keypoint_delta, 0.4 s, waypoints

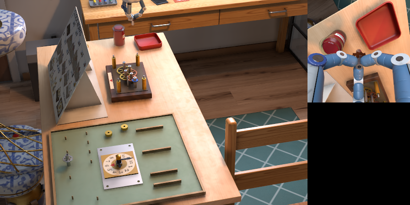R -111 1044 2045, 0 100 0, 73 0 -69, 7, tips 0 -11 131, 10 6 132, -10 5 132. Base. Camera 1183, -1 59 80, 100 2 0

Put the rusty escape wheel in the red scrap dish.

R524564504528499504506499504t500505497i492496494m508496494 B500500500
